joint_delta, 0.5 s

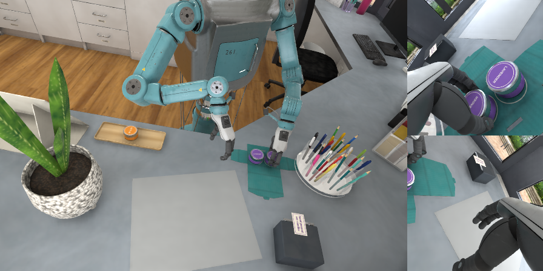R joints 35 46 -39 129 25 -96 48, 445 -247 124, -6 -14 -99, 100 -1 -6, 76, tips 15 1 124, 21 92 126, 4 92 125. L joints 43 10 -52 86 25 -64 13, 520 -11 28, 0 0 -100, -78 62 0, 50, tips 15 -14 124, 20 -78 125, 4 -80 125. Torso joints 285. Base. Camera 851 -627 773, -54 40 -74, 48 87 12

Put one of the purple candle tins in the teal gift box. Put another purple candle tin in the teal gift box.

R500500500500500500500501t500500500i500501500m500500500 L500500500500500500500517t500511500i500489500m500490500 B500500500
